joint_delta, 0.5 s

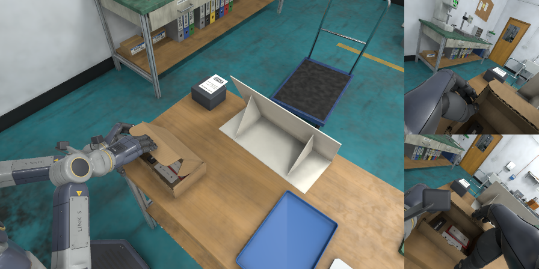R joints -101 -18 54 120 -22 -70 46, 407 -47 1044, 27 4 -96, 95 14 27, 96, tips 15 -13 123, 21 104 124, 4 106 125, -13 107 122, -28 103 103. L joints 21 -11 -47 84 -88 -37 157, 500 66 972, 79 -42 -45, -52 -84 -13, 0, tips 14 -37 124, 21 -53 125, 4 -52 124, -12 -52 121, -28 -51 109. Torso joints 760. Base. Camera 241 -492 1708, 44 43 -79, 69 -72 0

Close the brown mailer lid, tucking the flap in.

R499504505497507498493499t500500500i500488503m500498500r500499500l500501499 L501498502503502504495499t502489496i499510496m500500500r500500500l500500500 B500500500
